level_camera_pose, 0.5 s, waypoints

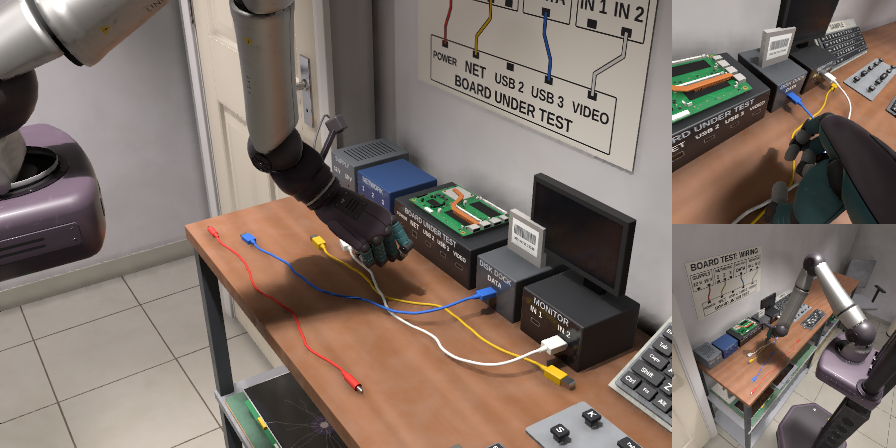R 41 579 978, 22 93 29, 81 -1 -59, 14, tips 17 26 107, 17 67 108, 6 43 74, -10 41 64, -21 39 59. Base. Camera 637, -2 47 88, 100 5 0
R510645495522593529581499441014t500500500i500500500m500500500r500500500l500500500 B500500500

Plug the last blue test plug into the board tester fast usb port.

R486645509508593536598499480014t500501500r500499502
